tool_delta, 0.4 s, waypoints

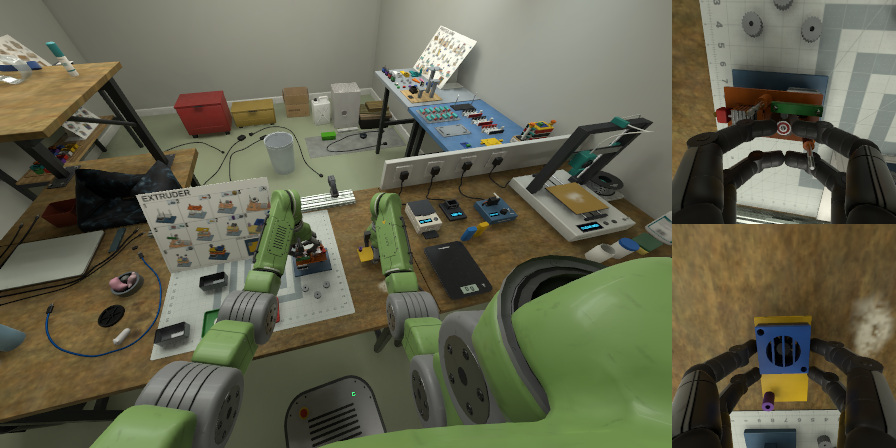R 147 746 470, 0 100 0, 22 0 -97, 54, tips 18 -35 146, 18 35 146, -18 35 146, -18 -35 146. L -117 720 462, 10 99 3, -96 11 -26, 13, tips 18 15 131, 18 -14 131, -18 -7 131, -18 8 131. Base. Camera 789, 0 78 63, 100 0 0

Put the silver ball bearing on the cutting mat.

R500500500500500500485t500507499i500490498m500490498r500510498 L499500497500500500487t500494497i500508496m500507496r500493496 B500500500
